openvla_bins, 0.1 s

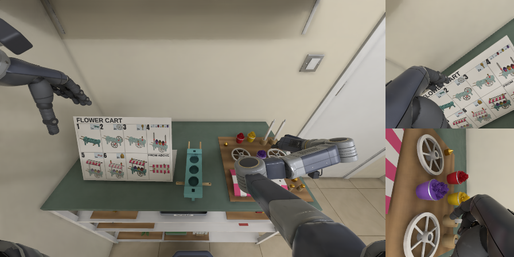R 441 111 663, 31 36 88, -81 -39 44, 49, tips 15 3 124, 15 90 127, 6 44 75, -10 40 66, -21 39 60. L -300 -37 333, 0 75 66, 0 66 -75, 96, tips 15 12 123, 21 -106 124, 4 -106 125, -13 -107 122, -28 -104 102. Base. Head 0 41. Camera 607, 0 -75 -66

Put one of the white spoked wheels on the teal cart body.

129 131 131 128 128 128 100 128 133 129 128 124 128 128 128 128 128 128 128 128 128 128 128 128 128 128 128 128 255 128 128 128 128 128 128 128 128 128 128 128 128 128 128 128 128 128 128 128 128
